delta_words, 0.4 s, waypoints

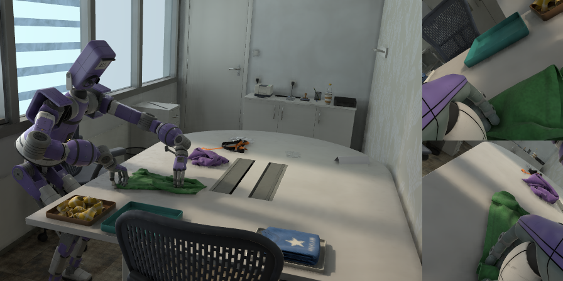R -412 767 1940, 3 100 6, 45 -7 89, 17, tips 16 34 123, 21 65 125, 4 66 125, -12 64 122. L -128 757 1979, 0 99 -14, -1 14 99, 27, tips 15 -26 124, 21 -68 125, 4 -67 125, -12 -69 121. Base. Camera 782, 1 26 97, 100 -6 0

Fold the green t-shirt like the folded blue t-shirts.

R down 1 close 17t501518494i499489497m500493498r500496500 L right 0 close 13t500496500i500508500m500508500r500507500 B500500500
